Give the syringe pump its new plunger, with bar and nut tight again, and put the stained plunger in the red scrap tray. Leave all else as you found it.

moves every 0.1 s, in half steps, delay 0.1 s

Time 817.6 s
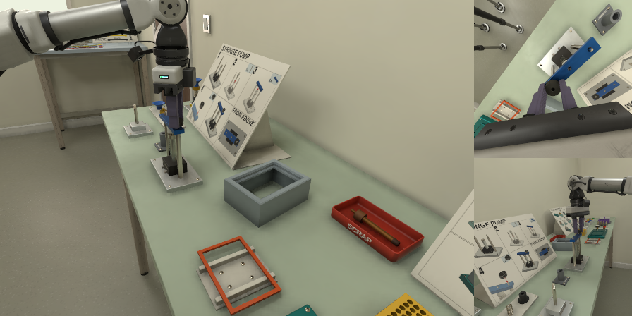C527 R467557403500600501521499598026e387521370

R500500500500624500500
R500500500500624500500e504518509
R500500500500624500500
R500500500500626500500e499496498
R500500500500626500500
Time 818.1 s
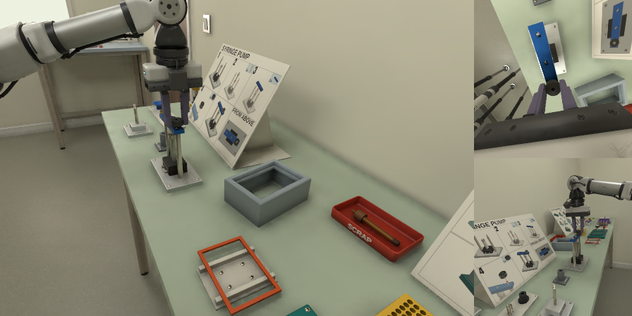C527 R467557403500600501599500513026e387526373

R500500500500624500500e499496498
R500500500500624500500e500500500
R500500500500626500500e498492496
R500500500502626499500e499498498
R500500500502626499500e501504502
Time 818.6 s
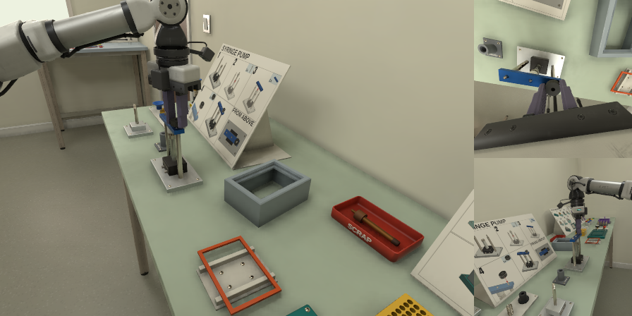C527 R468557403500600501555500417026e387525372

R498500501500624500500e498504501
R498500501500624500500e500500500
R498500501501626502500e499496498
R498500501501626502500e501504502
R498500501502624499500e499496498
